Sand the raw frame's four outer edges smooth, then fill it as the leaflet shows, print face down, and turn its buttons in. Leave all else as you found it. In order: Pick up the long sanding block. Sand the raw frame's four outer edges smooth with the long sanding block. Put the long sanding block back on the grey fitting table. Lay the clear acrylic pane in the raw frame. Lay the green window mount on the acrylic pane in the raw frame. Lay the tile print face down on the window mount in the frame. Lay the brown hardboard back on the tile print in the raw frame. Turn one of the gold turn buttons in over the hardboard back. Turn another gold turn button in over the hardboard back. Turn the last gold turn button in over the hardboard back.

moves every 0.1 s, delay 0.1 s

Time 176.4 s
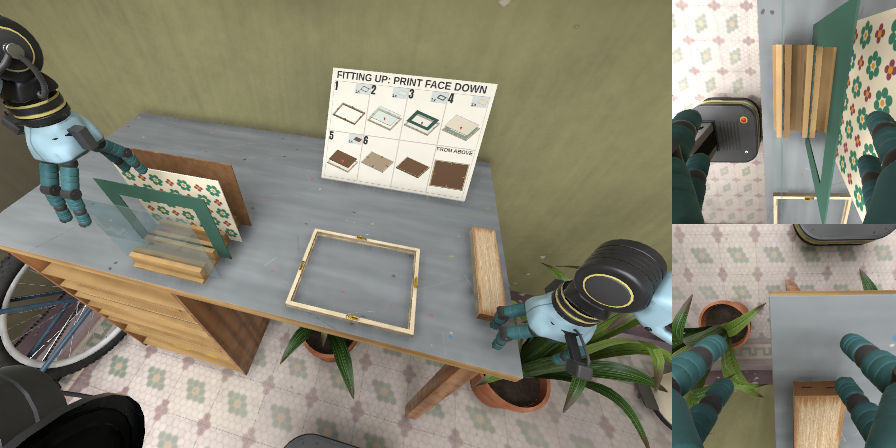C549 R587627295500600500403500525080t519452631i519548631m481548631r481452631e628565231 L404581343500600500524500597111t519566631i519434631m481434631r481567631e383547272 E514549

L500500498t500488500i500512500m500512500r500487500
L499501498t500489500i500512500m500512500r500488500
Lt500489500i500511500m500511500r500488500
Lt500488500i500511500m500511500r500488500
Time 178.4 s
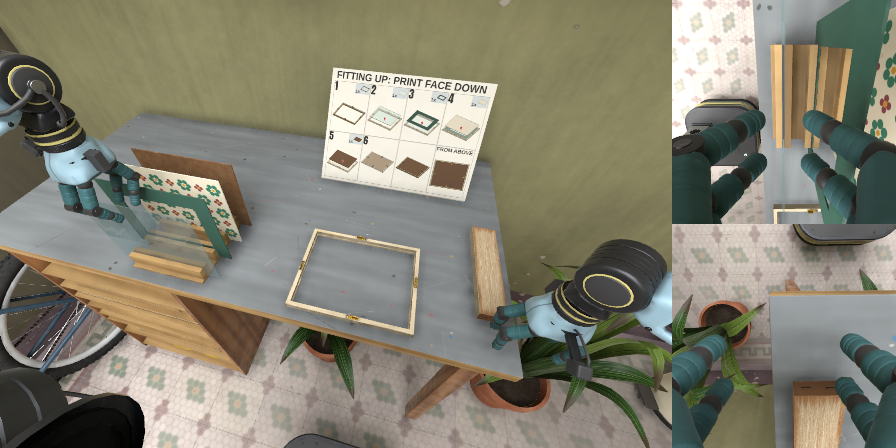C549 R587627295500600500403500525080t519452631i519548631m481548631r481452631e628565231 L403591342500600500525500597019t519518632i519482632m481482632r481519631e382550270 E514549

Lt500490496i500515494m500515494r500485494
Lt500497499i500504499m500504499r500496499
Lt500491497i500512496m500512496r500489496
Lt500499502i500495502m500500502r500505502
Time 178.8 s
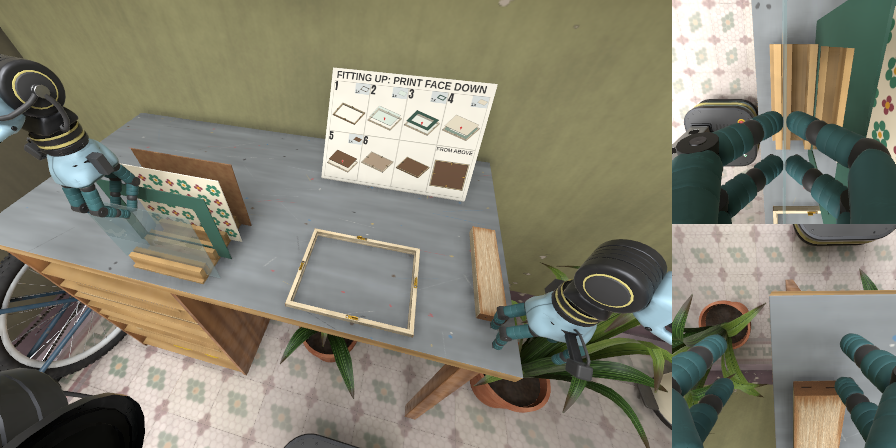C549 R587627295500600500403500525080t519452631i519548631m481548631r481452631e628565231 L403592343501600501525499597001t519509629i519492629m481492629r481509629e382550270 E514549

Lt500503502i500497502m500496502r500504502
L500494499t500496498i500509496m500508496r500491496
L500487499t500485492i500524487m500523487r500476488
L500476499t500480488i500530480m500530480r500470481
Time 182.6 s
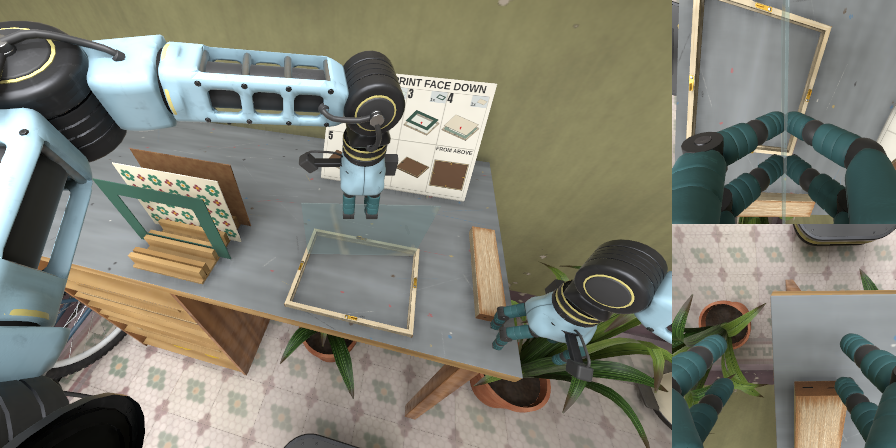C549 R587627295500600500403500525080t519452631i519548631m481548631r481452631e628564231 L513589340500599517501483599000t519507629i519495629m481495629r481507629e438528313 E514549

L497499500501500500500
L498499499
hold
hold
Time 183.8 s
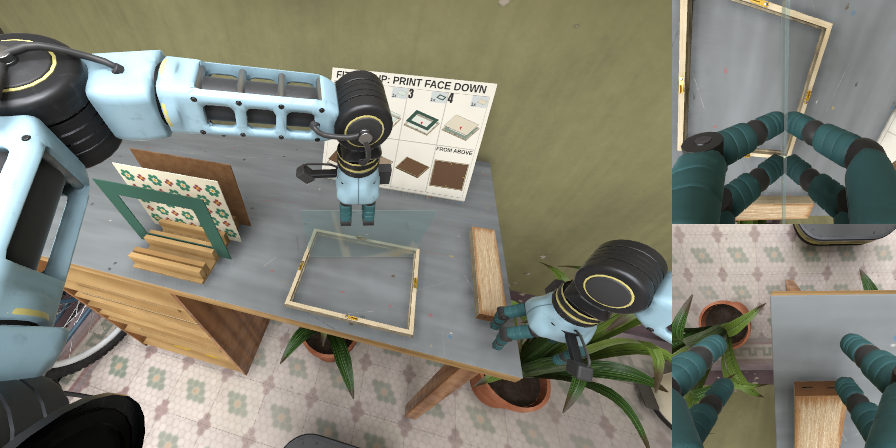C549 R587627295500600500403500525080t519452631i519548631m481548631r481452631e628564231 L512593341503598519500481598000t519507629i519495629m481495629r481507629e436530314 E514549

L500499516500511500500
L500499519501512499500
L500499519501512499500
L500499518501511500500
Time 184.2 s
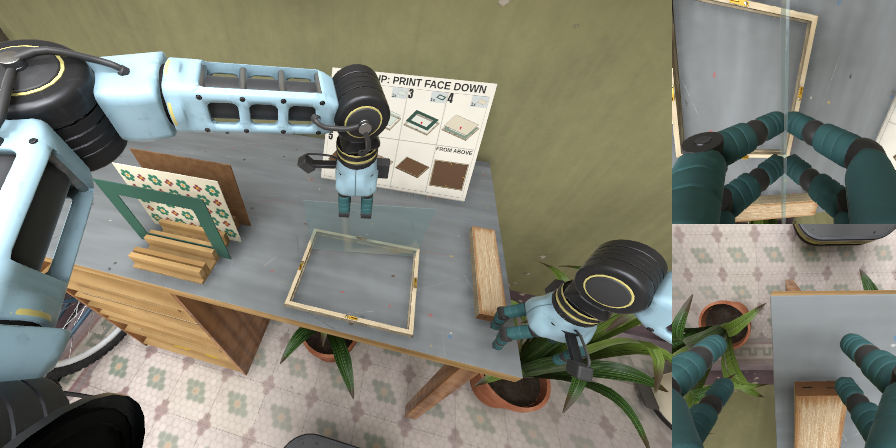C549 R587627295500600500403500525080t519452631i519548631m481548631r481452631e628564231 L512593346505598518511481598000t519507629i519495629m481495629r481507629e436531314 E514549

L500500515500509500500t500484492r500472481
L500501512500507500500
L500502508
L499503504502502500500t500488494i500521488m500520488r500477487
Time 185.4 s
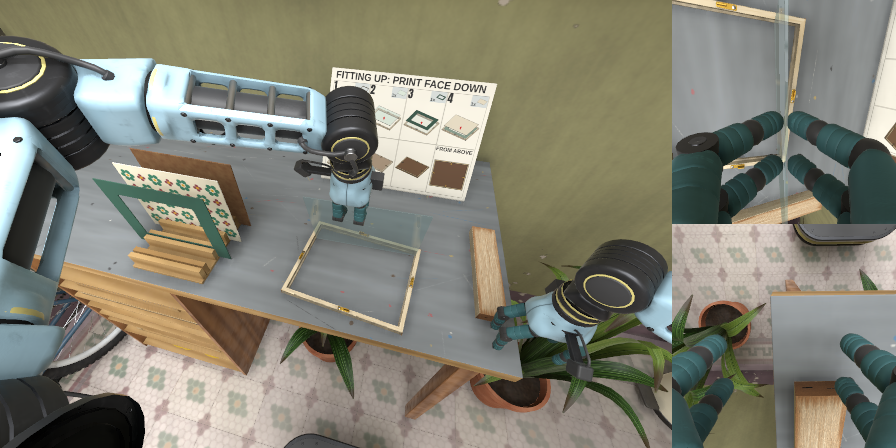C549 R587627295500600500403500525080t519452631i519548631m481548631r481452631e628564231 L511596345508594533523466591004t519511629i519491629m481491629r481511630e432530313 E514549

L492524472t500514501i500484501m500484501r500515501
L492529470t500520501i500479501m500478501r500522501
L492533470t500523500i500475501m500474501r500525500
L492536472t500516500i500481500
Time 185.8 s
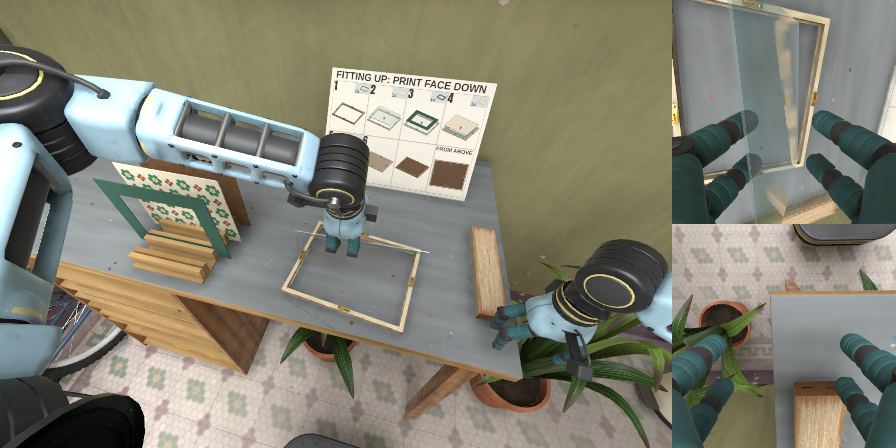C549 R587627295500600500403500525080t519452631i519548631m481548631r481452631e628564231 L509604336509593536522462590045t519532631i519470631m481471631r481529631e430532313 E514549

L493538476i500487500e505513504
L494538480t500503500i500492499r500504500
L496536486r500502500
L497533489i500501500
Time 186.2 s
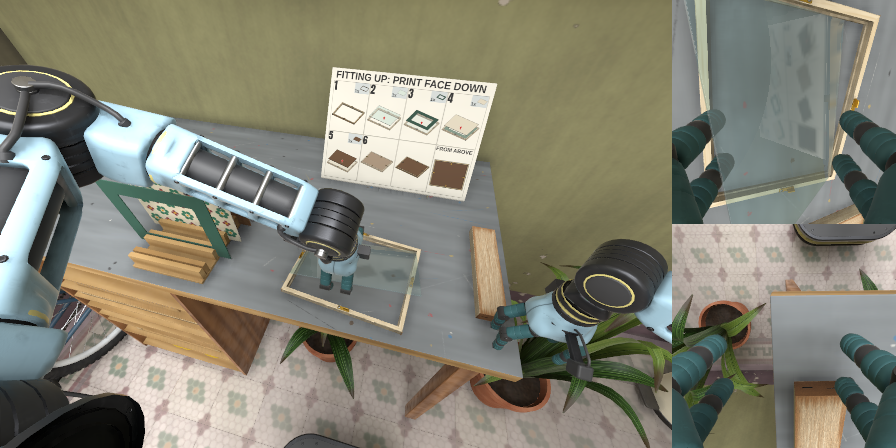C549 R587627295500600500403500525080t519452631i519548631m481548631r481452631e628564231 L507617328509593536522463590081t519547631i519450631m481453631r481547631e431537314 E514549

L497525492i500503500
L497518493
L497509492
L496503489i500502500
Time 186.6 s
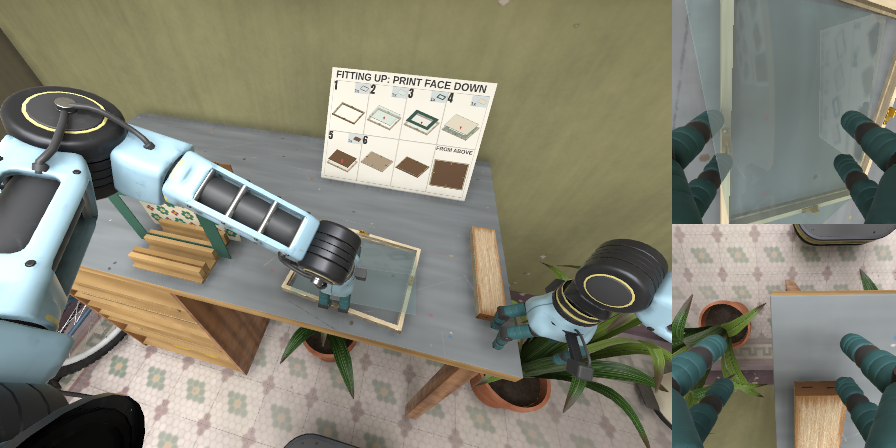C549 R587627295500600500403500525080t519452631i519548631m481548631r481452631e628564231 L506627325509593536522463590082t519548631i519450631m481452631r481547631e433542316 E514549

L496500487
L496498486
L497492489i500502501
L496484494t500494500i500507500m500506500r500494500
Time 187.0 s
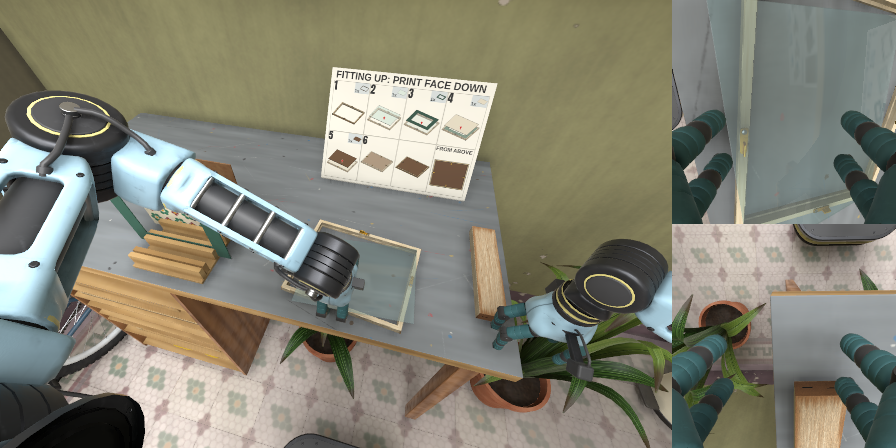C549 R587627295500600500403500525080t519452631i519548631m481548631r481452631e628564231 L505627321509593536522463590080t519548631i519451631m481452631r481547631e433543316 E514549

L491474501499500500500t500488500i500513500m500512500r500488500e487483494
L482466506498500500500t500488500i500512500m500512500r500488500
L467464511497500501500t500488500i500512500m500512500r500488500
R499499499500500500500 L455465515495500502500t500488500i500512500m500512500r500488500
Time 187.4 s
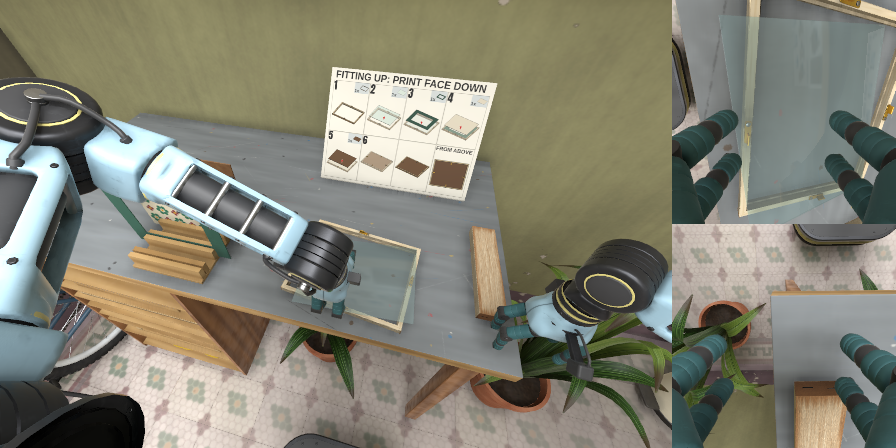C549 R587627295500600500403500525080t519452631i519548631m481548631r481452631e628564231 L502620320509593535522463590060t519538631i519462631m481461631r481538631e428538314 E514549

L448467518494500502500t500488500i500512500m500512500r500488500
L445468520494500502500t500497499i500505499m500505499r500495499e443495464
L445469520494500502500t500489497i500516496m500517496r500484496
L445469519494500502500t500497499i500504499m500504499r500496499
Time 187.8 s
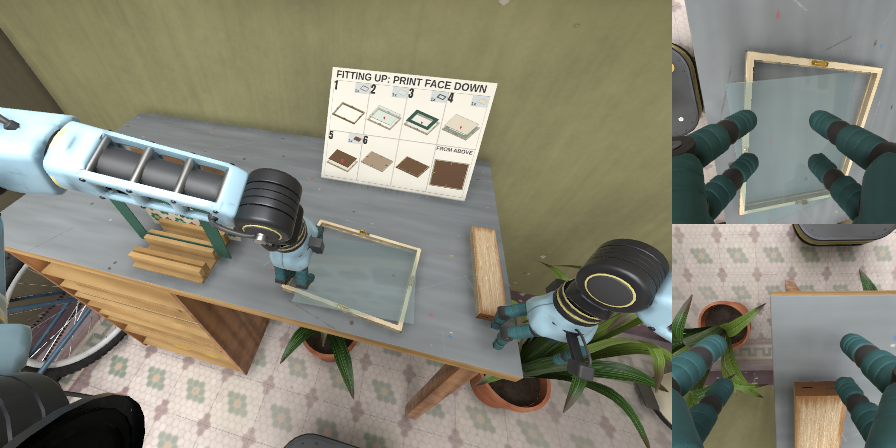C549 R587627295500600500403500525080t519452631i519548631m481548631r481452631e628564231 L486608326508595530523469592035t519525631i519474631m481473631r481526631e408534304 E514549

L445469519494500502500t500491498i500512497m500513497r500488497
L445468519494500502500t500503502i500496502m500497502r500504502
L445468520494499502500m500496502
L445469520494499502500i500494502
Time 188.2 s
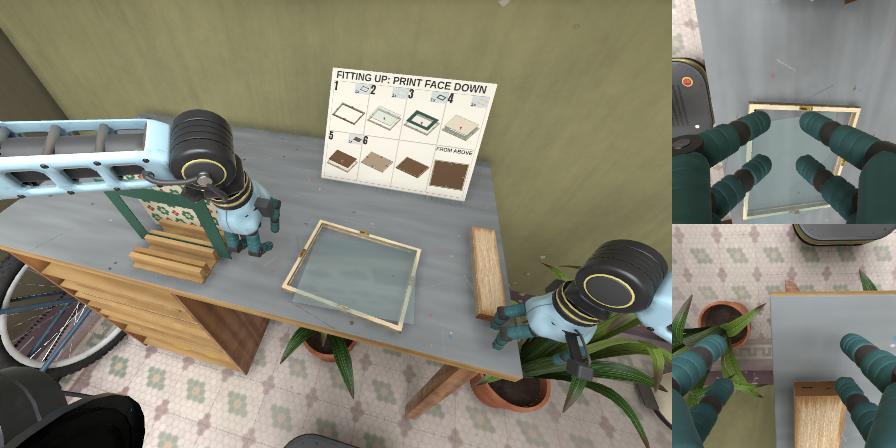C549 R587627295500600500403500525080t519452631i519548631m481548631r481452631e628564231 L467597333507597523524476594019t519519630i519483629m481483629r481517629e393538290 E514549

L444471520494500503500
L443474520494500503500
L441480520494500503500
L440487521494500503500
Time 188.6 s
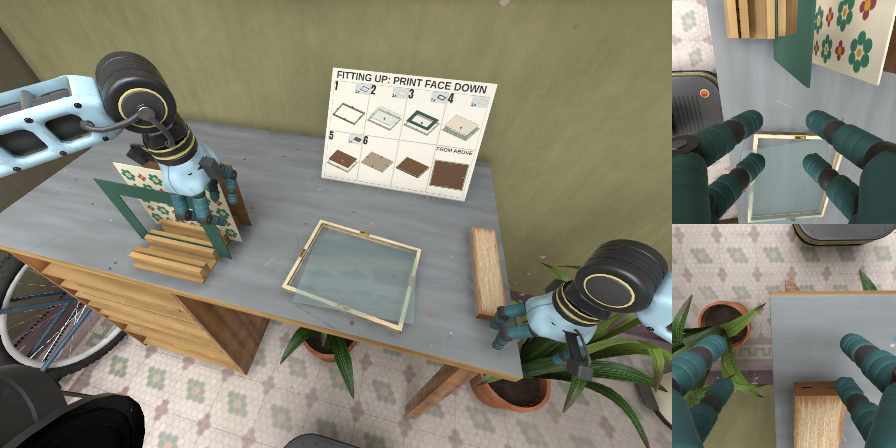C549 R587627295500600500403500525080t519452631i519548631m481548631r481452631e628564231 L448587340505599516524484596029t519523631i519477631m481477631r481523631e387541282 E514549

L438492522493500503500
L438494522493500503500
L438494522493500503500e502496502
L439494521494499503500e504492506
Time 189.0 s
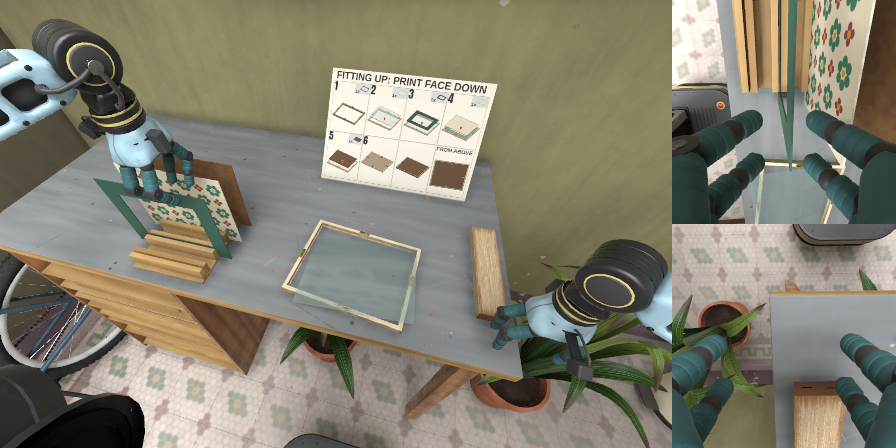C549 R587627295500600500403500525080t519452631i519548631m481548631r481452631e628564231 L427583348503600507525492597029t519523631i519477631m481477631r481523631e386543279 E514549

L448495518495499503500
L460496513497500503500
L476498507498500502500
hold
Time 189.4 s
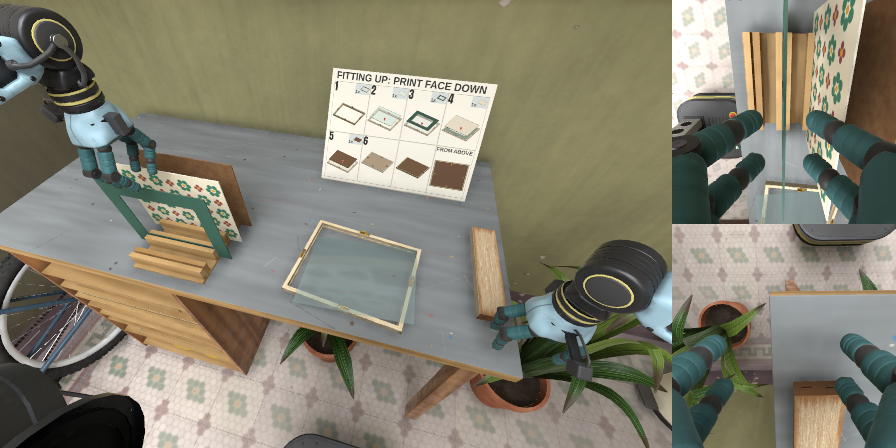C549 R587627295500600500403500525080t519452631i519548631m481548631r481452631e628564231 L409582354502600500524499597029t519523631i519477631m481477631r481523631e388541281 E514549

hold
hold
hold
hold
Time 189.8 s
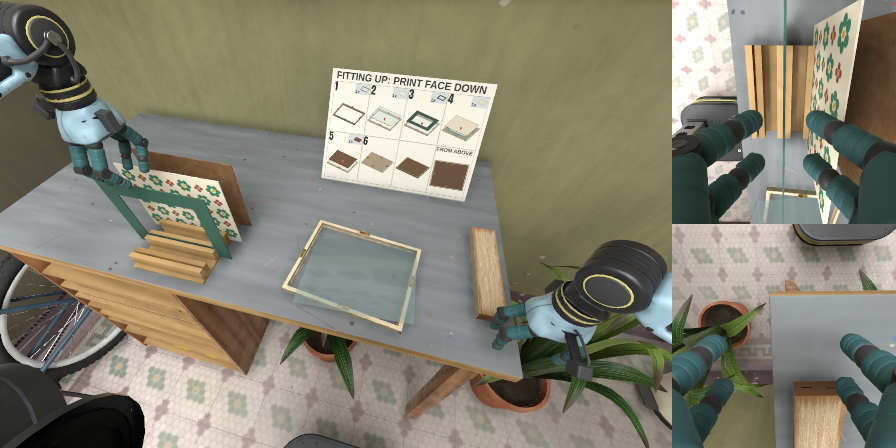C549 R587627295500600500403500525080t519452631i519548631m481548631r481452631e628564231 L406582355501600500524500597029t519523631i519477631m481477631r481523631e388541282 E514549

hold
L501499499
L502499499
hold
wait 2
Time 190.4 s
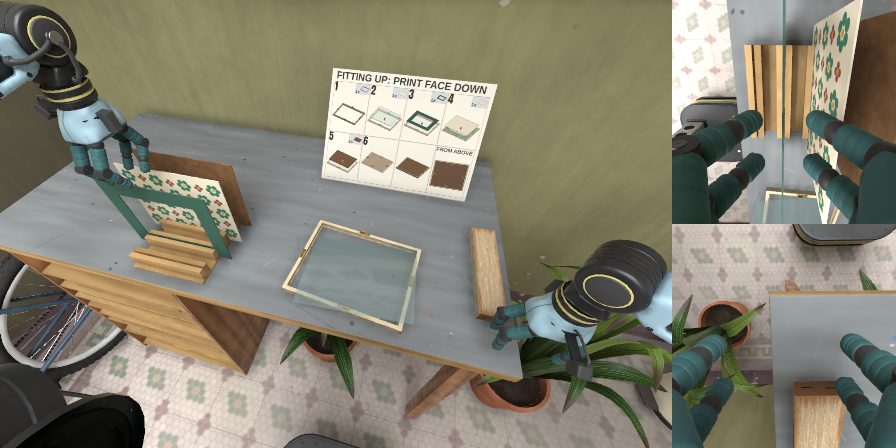C549 R587627295500600500403500525080t519452631i519548631m481548631r481452631e628564231 L406582355500600500524500597029t519523631i519477631m481477631r481523631e388541282 E514549

L513500495502500500500t500499500i500501500m500501500r500499500
L527500491504500499500
L543501486506500498500
L554501483507499497500
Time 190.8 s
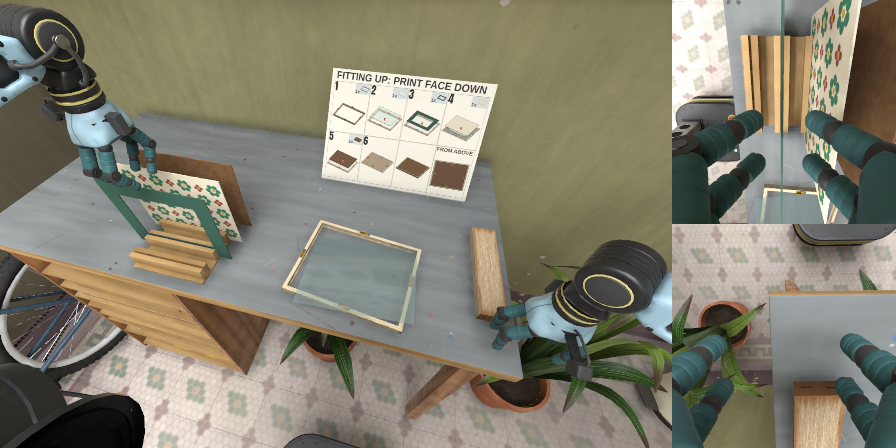C549 R587627295500600500403500525080t519452631i519548631m481548631r481452631e628564231 L412582354501600503524497597028t519522631i519478631m481478631r481522631e388541281 E514549

L561501482507499497500
L563501482507499496500
L564502482507500496500
L563505481508500496500e506492508
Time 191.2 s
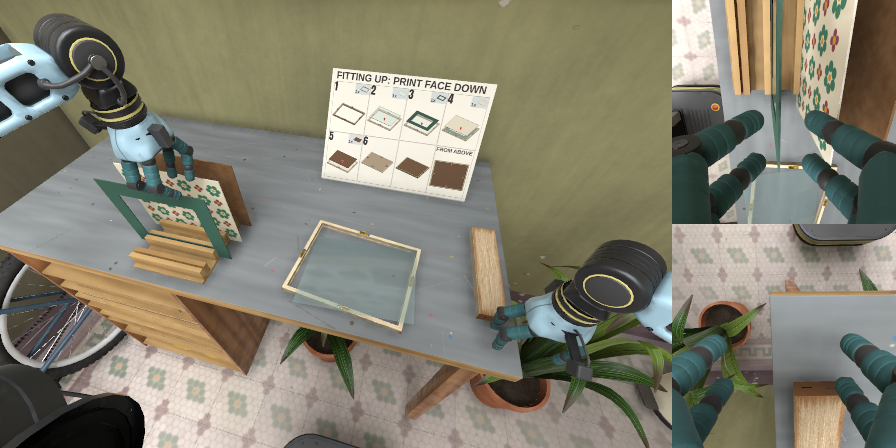C549 R587627295500600500403500525080t519452631i519548631m481548631r481452631e628564231 L432583349503599512523488597028t519522631i519478631m481478631r481522631e387542281 E514549

L562511481508500496500
L560517482507500496500
L559522482507500496500
L558524483507500496500
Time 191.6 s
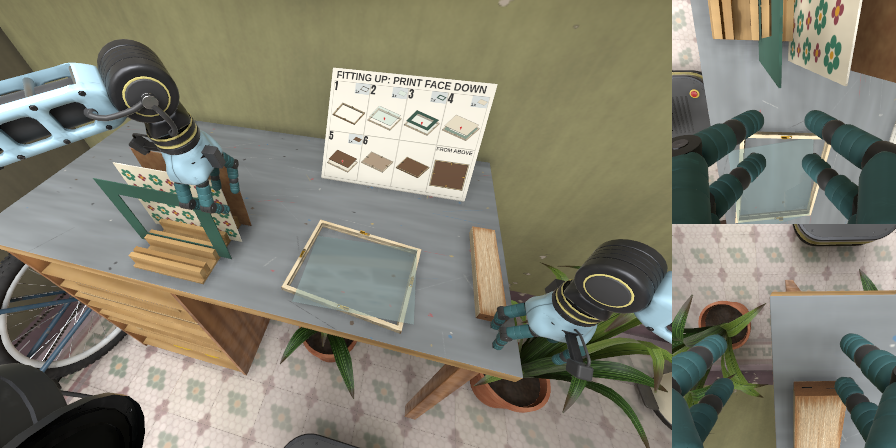C549 R587627295500600500403500525080t519452631i519548631m481548631r481452631e628564231 L454587343506598521522478595028t519522631i519478631m481478631r481522631e389539284 E514549

L558525482507500496500e522487525
L558526482507500496500
L558526482507500496500
L557527482507500496500
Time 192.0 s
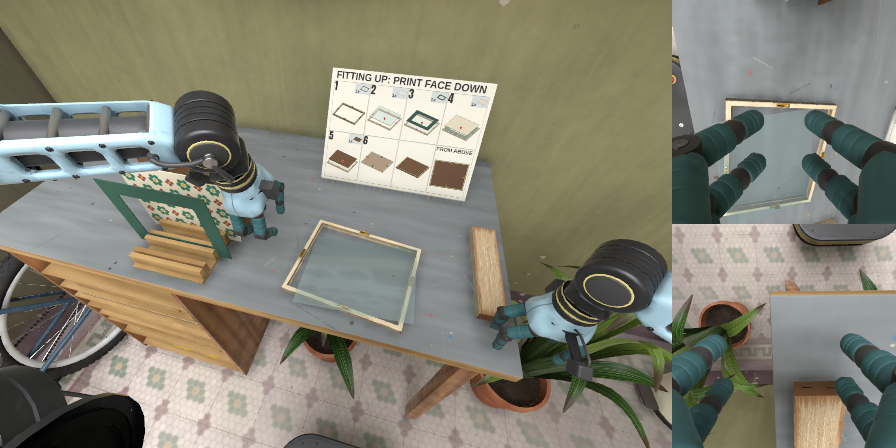C549 R587627295500600500403500525080t519452631i519548631m481548631r481452631e628564231 L474596338509595529521469593028t519522631i519478631m481478631r481522631e397535293 E514549

L548529479508500496500
L536534475508500496500
L518540469508500496500e518510516
L503546463508500496500
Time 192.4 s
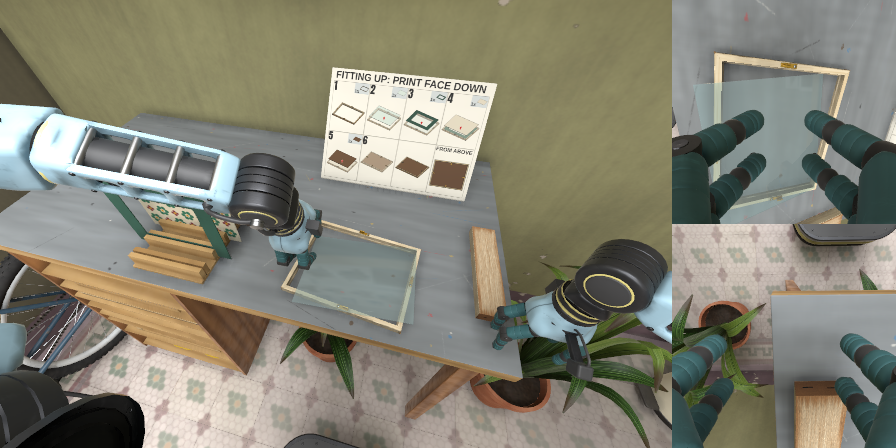C549 R587627295500600500403500525080t519452631i519548631m481548631r481452631e628564231 L489606331512592538519460590028t519522631i519478631m481478631r481522631e409533304 E514549

L494549461508499496500
L491548463507500496500
L493541473505500497500
L496534484
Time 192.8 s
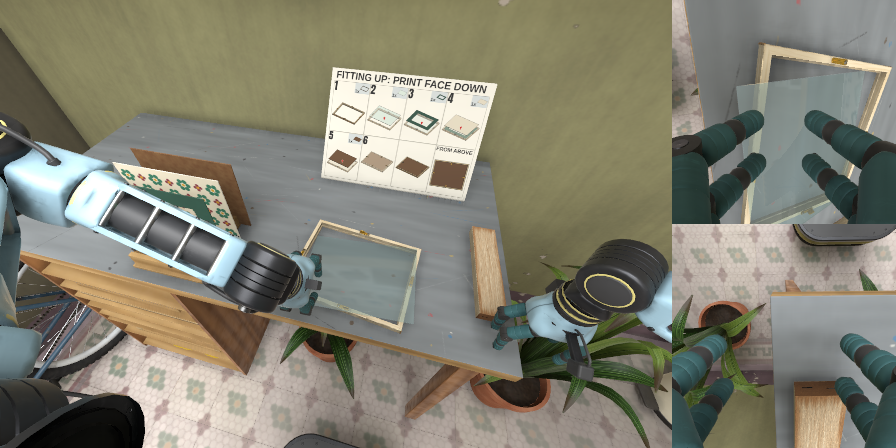C549 R587627295500600500403500525080t519452631i519548631m481548631r481452631e628564231 L488623319515587546517451586027t519522631i519478631m481478631r481522631e412541308 E514549

L498525493501500499500e503522503
L499519498e501518500
L499514500e499515499
L500511502e501507501
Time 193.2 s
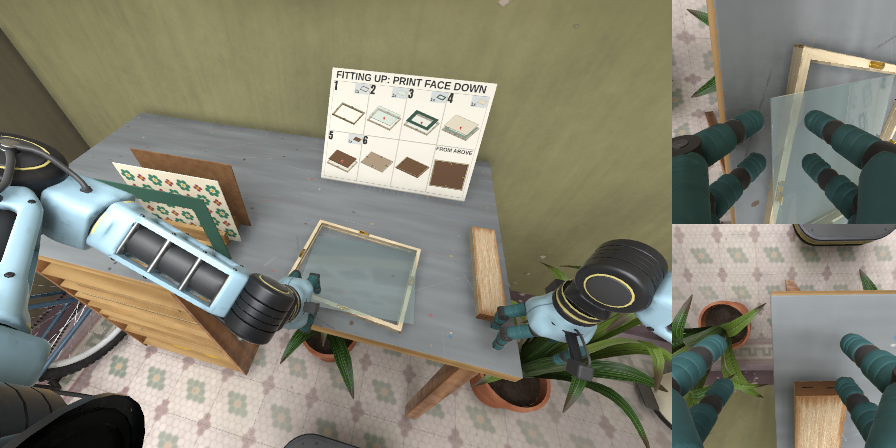C549 R587627295500600500403500525080t519452631i519548631m481548631r481452631e628564231 L488632317516586548516450585027t519522631i519478631m481478631r481522631e413550309 E514549

L501506505e500502501
L502503509
L502500510
L502500510
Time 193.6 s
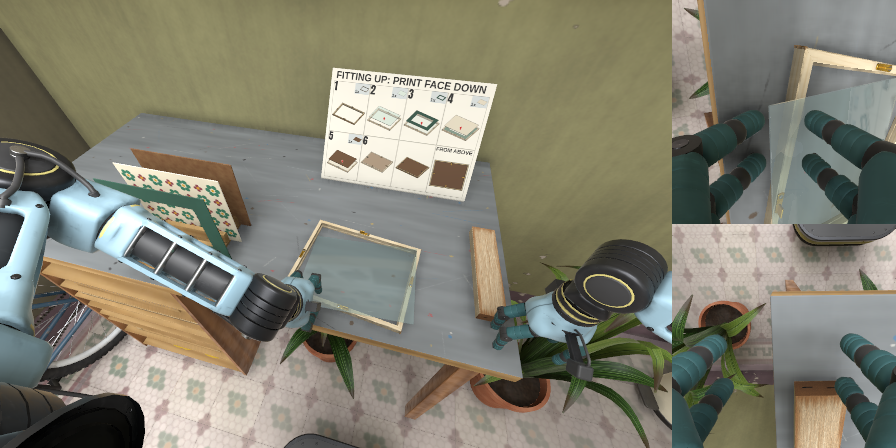C549 R587627295500600500403500525080t519452631i519548631m481548631r481452631e628564231 L488635319516586548516450585027t519522631i519479631m481478631r481522631e414552309 E514549

L501500507i500499501
hold
hold
Li500498501
hold
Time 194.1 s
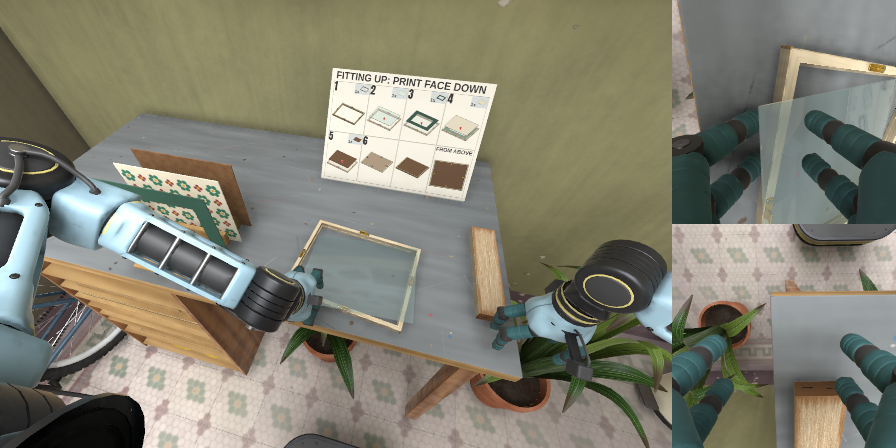C549 R587627295500600500403500525080t519452631i519548631m481548631r481452631e628564231 L489635321516586548516450585027t519522631i519479631m481478631r481522631e414551309 E514549

L500500500
L500497501
L499492501
L499485503i500498500
L499478504i500500499
L500471506
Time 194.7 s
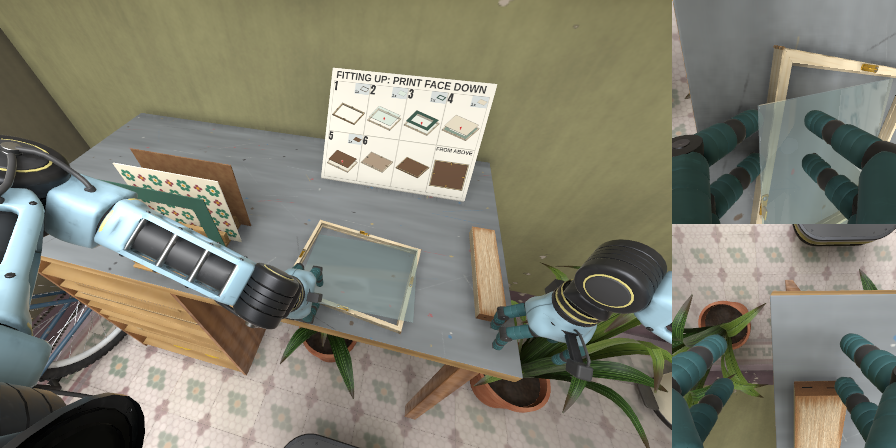C549 R587627295500600500403500525080t519452631i519548631m481548631r481452631e628564231 L489632322516586548516450585028t519522631i519477632m481478631r481522631e413550308 E514549

L501466509i500501500e493479495
L501463513
L502462517
L502465518
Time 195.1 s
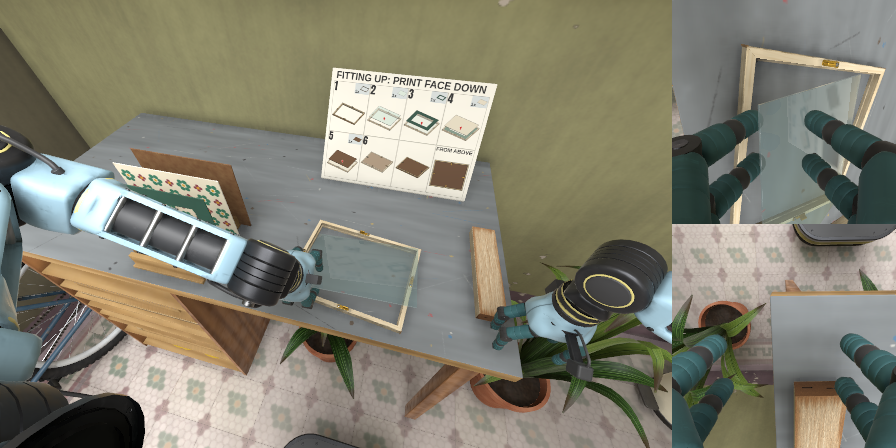C549 R587627295500600500403500525080t519452631i519548631m481548631r481452631e628564231 L489621325516586548516450585028t519522631i519478631m481478631r481522631e410544307 E514549

L503469518
L502475516
L502481513
L501488508
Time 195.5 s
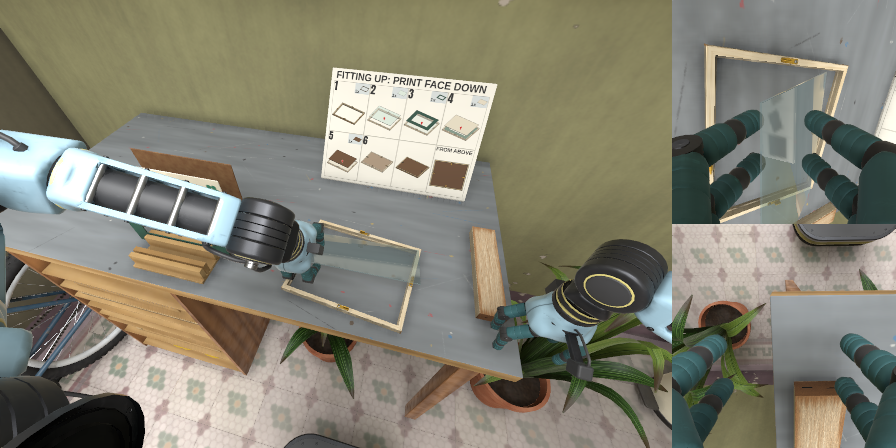C549 R587627295500600500403500525080t519452631i519548631m481548631r481452631e628564231 L490611331516587547516450585028t519522631i519478631m481478631r481522631e408539305 E514549

hold
Lm500500499
Lt500493500i500506500m500501500r500494500
Lt500496499i500504499m500504499r500497499
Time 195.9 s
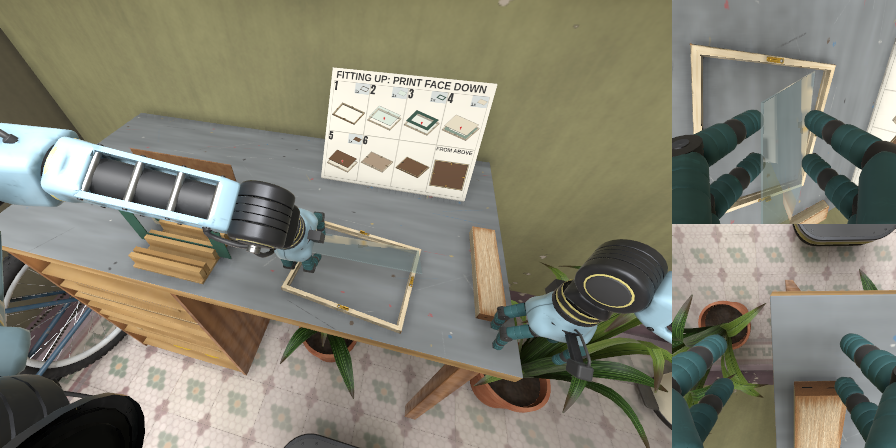C549 R587627295500600500403500525080t519452631i519548631m481548631r481452631e628564231 L490607334516586548516450585028t519522631i519478631m481478631r481522631e408538304 E514549

Lt500491496i500514495m500515495r500487495
Lt500486493i500524489m500526489r500477489
Lt500482491i500530483m500531484r500471484
Lt500488494i500520488m500521488r500480489
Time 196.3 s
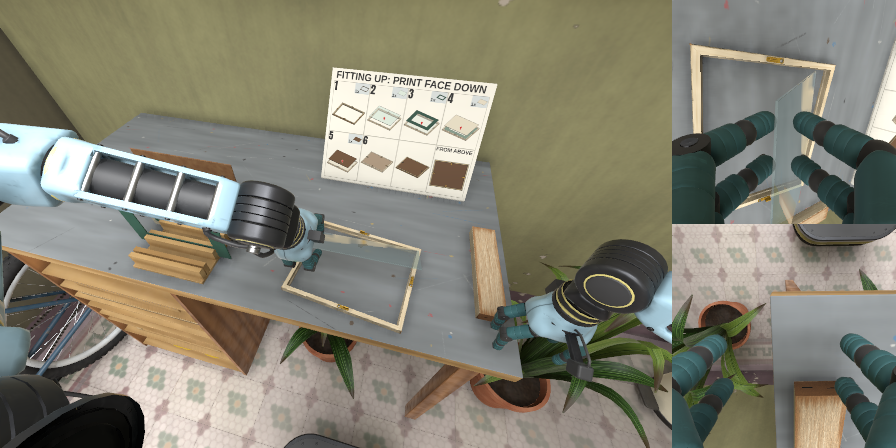C549 R587627295500600500403500525080t519452631i519548631m481548631r481452631e628564231 L490607334516586548516450585003t519511628i519491627m481490627r481509627e408538304 E514549

Li500516491m500517490
Lt500491496
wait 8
L500494507496500501500
L501487514492501502500
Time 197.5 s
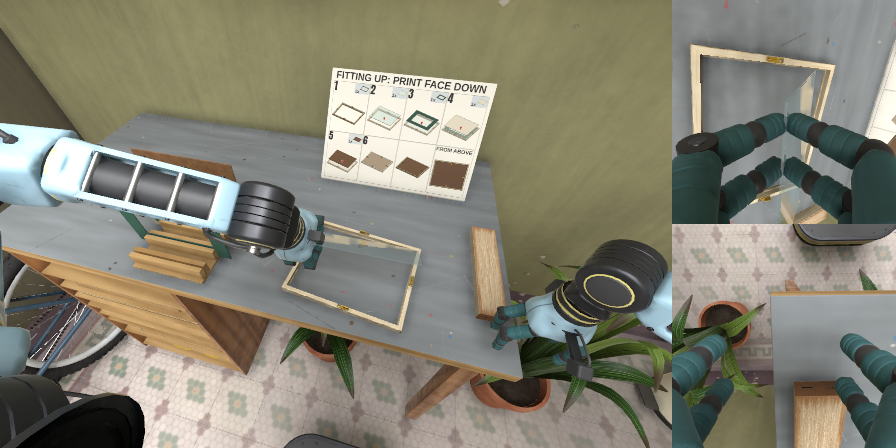C549 R587627295500600500403500525080t519452631i519548631m481548631r481452631e628564231 L490607334516586548516450585000t519508626i519495626m481494626r481506626e408538304 E514549

L503481524488501503500e509486503
L506478530486501503500
L508478535484501504500m500518490
L509479538483502504500r500484491
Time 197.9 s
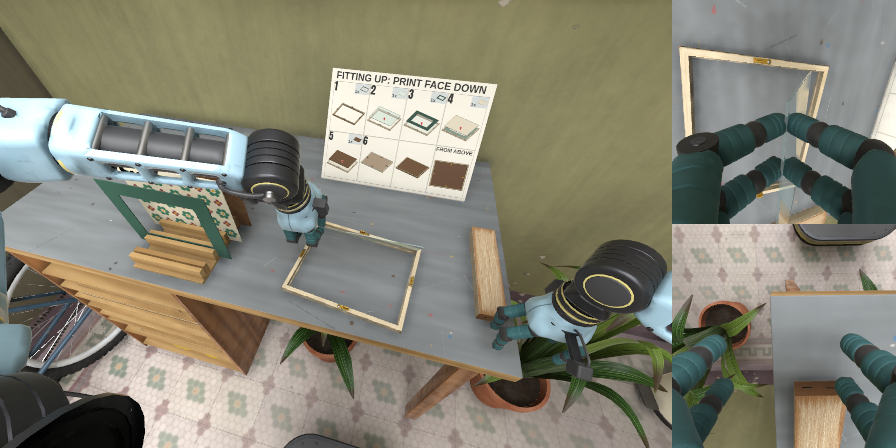C549 R587627295500600500403500525080t519452631i519548631m481548631r481452631e628564231 L492601342513593535519463591000t519508626i519495626m481493626r481506625e411534305 E514549

L509482540482502504500m500518489
L509486539483502503500i500515491
L508491534486501502500
L506495528489501502500
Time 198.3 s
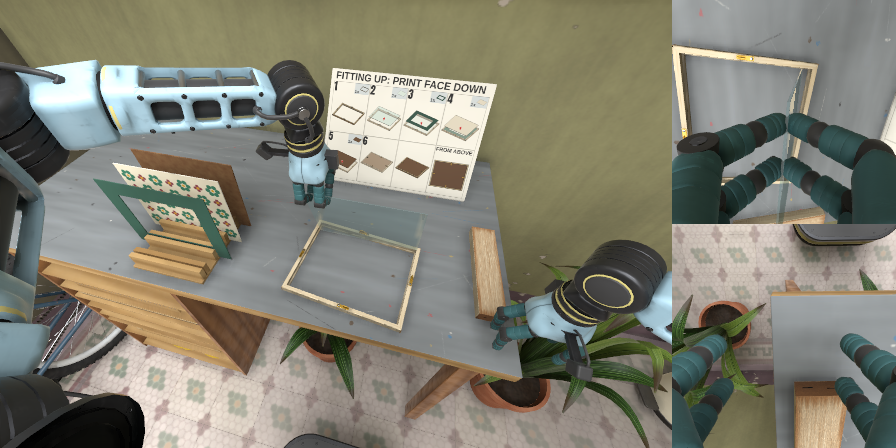C549 R587627295500600500403500525080t519452631i519548631m481548631r481452631e628564231 L495595356509599513523485596000t519508626i519496626m481493626r481506625e421533310 E514549

L503498520492500502500
L502500513495500501500t500492496i500513492m500517490r500485492
Lt500493497i500511493m500515491r500487493
Lt500494498i500510495m500514493r500489495
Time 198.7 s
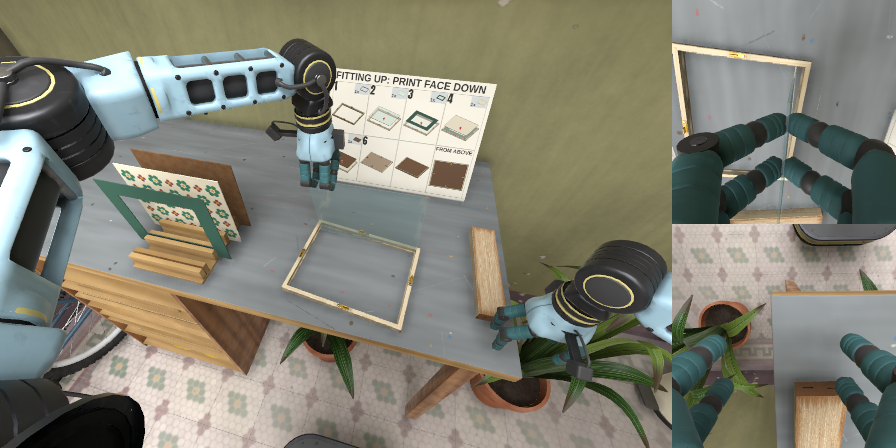C549 R587627295500600500403500525080t519452631i519548631m481548631r481452631e628564231 L497594363508600503523495597000t519508626i519496626m481493626r481506626e431534314 E514549

L500502500t500495498i500508495m500513493
L503502499i500508496m500512493r500490495
L513502496t500496498i500507496
L523501493m500511494
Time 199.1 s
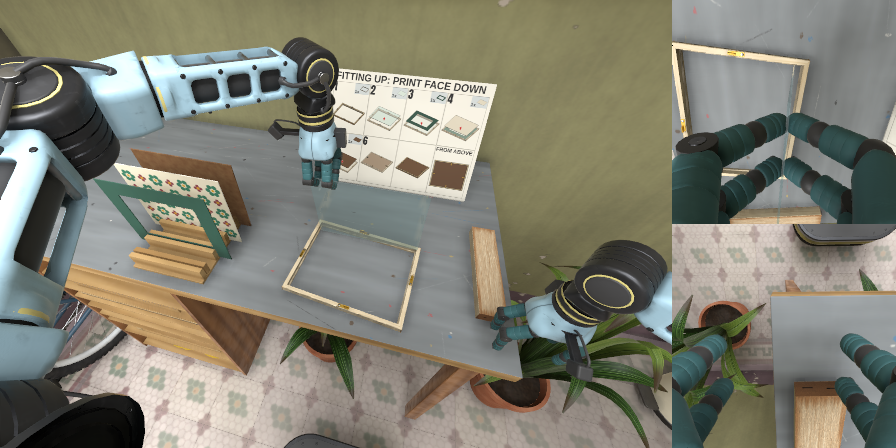C549 R587627295500600500403500525080t519452631i519548631m481548631r481452631e628564231 L498594363508600503523495597000t519509626i519495626m481493627r481506626e433534314 E514549

L533500490t500496499i500507497r500491496
L537499489
L531499490i500506497
L521499493500500500500
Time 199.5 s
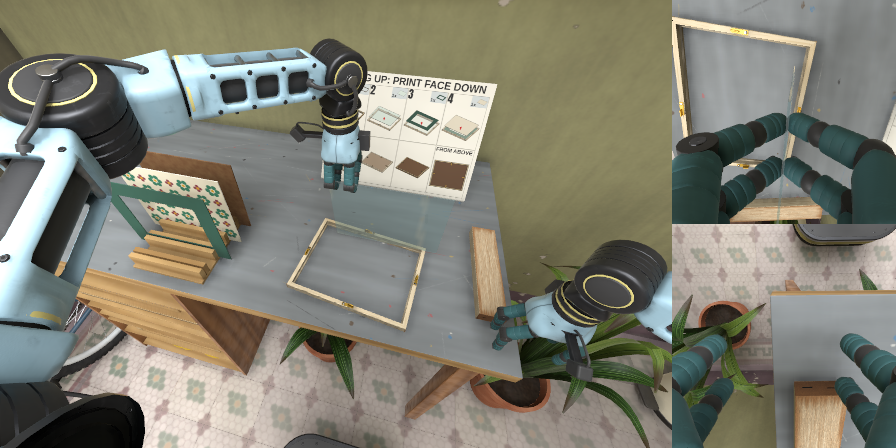C549 R587627295500600500403500525080t519452631i519548631m481548631r481452631e628564231 L509594360507600503523495597000t519509627i519495626m481493627r481506626e440534315 E514549

L511500496m500510495r500492496
Lt500497499i500505497
Lm500509495
Li500505498r500493497
